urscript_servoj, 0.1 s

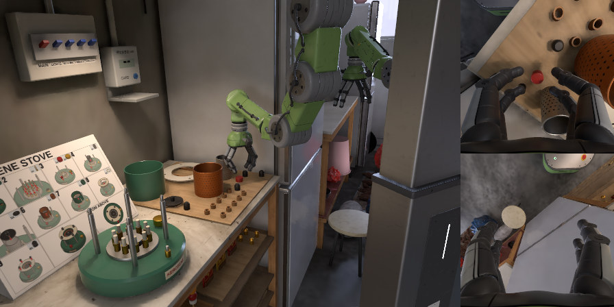R joints 14 -21 89 50 108 162 3, 466 -296 270, 0 0 -100, 0 100 0, 126, tips 18 -74 147, 18 74 147, -18 74 147, -18 -74 147. L joints 3 3 17 83 132 131 36, 487 219 71, -1 1 -100, 6 100 1, 44, tips 19 30 146, 18 -30 147, -18 -30 147, -18 30 146. Torso joints 795. Base. Camera -591 726 542, 87 -37 -33, -41 -91 -4
servoj([0.2502, -0.3695, 1.5458, 0.8756, 1.8804, 2.8237, 0.0594]) # right
rq_move(0) # right
set_thumb([0.018, -0.074, 0.147]) # right
set_index([0.018, 0.074, 0.147]) # right
set_middle([-0.018, 0.074, 0.147]) # right
set_ring([-0.018, -0.074, 0.147]) # right
servoj([0.0495, 0.0611, 0.2957, 1.4438, 2.3071, 2.2789, 0.6369]) # left
rq_move(167) # left
set_thumb([0.019, 0.030, 0.146]) # left
set_index([0.018, -0.030, 0.147]) # left
set_middle([-0.018, -0.030, 0.147]) # left
set_ring([-0.018, 0.030, 0.146]) # left
set_torso([0.795])
set_base([0.000, 0.000, 0.0000])

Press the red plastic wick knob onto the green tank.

servoj([0.2504, -0.3673, 1.5445, 0.8740, 1.8807, 2.8238, 0.0595]) # right
servoj([0.0545, 0.0679, 0.2608, 1.4362, 2.3624, 2.2025, 0.6831]) # left
set_base([0.000, 0.000, -0.0001])
